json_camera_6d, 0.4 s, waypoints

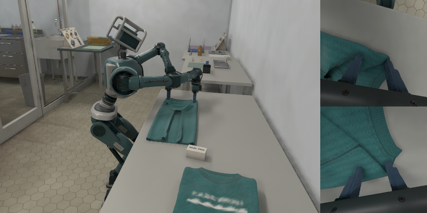R 255 -49 1891, -3 95 32, 14 -31 94, 45. L 64 -68 1920, -3 95 32, 14 -32 94, 45. Base. Camera 1468, 3 -93 -37
{"right": {"position": [0.255, -0.049, 1.891], "rotation": [-0.990, -0.076, 0.119, 0.138, -0.314, 0.940], "gripper": 0.045}, "left": {"position": [0.064, -0.068, 1.920], "rotation": [-0.990, -0.075, 0.118, 0.136, -0.318, 0.938], "gripper": 0.045}, "base": [0.000, 0.000, 0.000]}

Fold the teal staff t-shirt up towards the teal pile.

{"right": {"position": [0.255, -0.042, 1.893], "rotation": [-0.990, -0.076, 0.119, 0.138, -0.314, 0.940], "gripper": 0.045}, "left": {"position": [0.064, -0.063, 1.922], "rotation": [-0.990, -0.075, 0.118, 0.136, -0.317, 0.938], "gripper": 0.045}, "base": [0.000, 0.000, 0.000]}
